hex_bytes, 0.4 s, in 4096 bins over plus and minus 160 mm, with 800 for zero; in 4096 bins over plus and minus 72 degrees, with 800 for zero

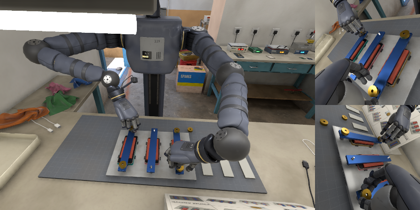R -103 470 468, 0 100 0, 67 0 -75, 15, tips 17 33 124, 24 61 124, 5 64 125, -10 40 63, -21 39 57. L 89 456 281, 0 100 0, 85 0 -53, 38, tips 16 -20 124, 24 -73 125, 7 -73 125, -10 -41 65, -21 -39 59. Base. Camera 533, 1 60 80, 100 -2 0

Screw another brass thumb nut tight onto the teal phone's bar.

7FF80780B7FA7FBA08FFF7FF8657BE7F57C57E38017BC7CF8027FF7D07FA80C7D08078108018008008009AB80080080080080080080080080080080E804800800800800800800
